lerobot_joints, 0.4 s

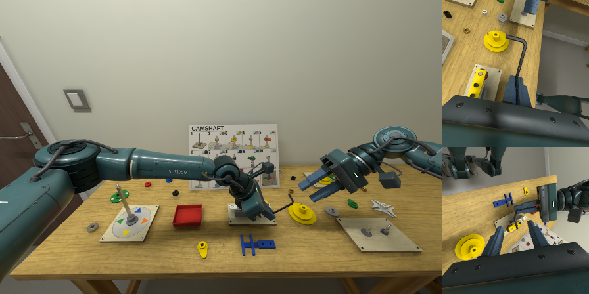R joints 84 75 -76 104 -50 76 -152, 419 -247 1018, 0 71 -71, 0 71 71, 50. L joints 95 12 -102 95 -79 39 -11, 415 -149 935, 0 -64 -77, -100 0 0, 5. Torso joints 354. Base. Camera 121 -1 1311, 89 -1 -46, -1 -100 0
{"right_j1.pos": 83.6, "right_j2.pos": 74.7, "right_j3.pos": -75.8, "right_j4.pos": 104.5, "right_j5.pos": -50.3, "right_j6.pos": 75.7, "right_j7.pos": -152.4, "right_grip.pos": 46, "left_j1.pos": 94.7, "left_j2.pos": 12.0, "left_j3.pos": -101.6, "left_j4.pos": 95.3, "left_j5.pos": -78.7, "left_j6.pos": 39.5, "left_j7.pos": -11.5, "left_grip.pos": 4, "t1.pos": 354.1, "forward.pos": 0.0, "left.pos": 0.0, "turn_left.pos": 0.0}

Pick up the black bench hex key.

{"right_j1.pos": 83.6, "right_j2.pos": 74.7, "right_j3.pos": -75.8, "right_j4.pos": 104.5, "right_j5.pos": -50.3, "right_j6.pos": 75.7, "right_j7.pos": -152.3, "right_grip.pos": 46, "left_j1.pos": 91.8, "left_j2.pos": 12.1, "left_j3.pos": -100.1, "left_j4.pos": 94.0, "left_j5.pos": -78.6, "left_j6.pos": 36.1, "left_j7.pos": -14.2, "left_grip.pos": 3, "t1.pos": 354.1, "forward.pos": -0.2, "left.pos": 0.0, "turn_left.pos": 0.0}
